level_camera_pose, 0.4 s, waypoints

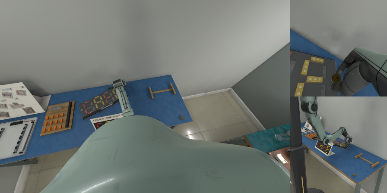R -231 809 577, 0 100 0, -8 -1 100, 13, tips 19 35 149, 21 79 149, 8 54 84, -14 50 75. Base. Camera 863, 0 86 51, 100 0 0
R442702394500600500492499600013t500500500i500500500m500500500r500500500 B500500500

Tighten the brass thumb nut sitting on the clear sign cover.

R442702394500600500492500600008t483505500i517496500m500500499r500501498 B500500501
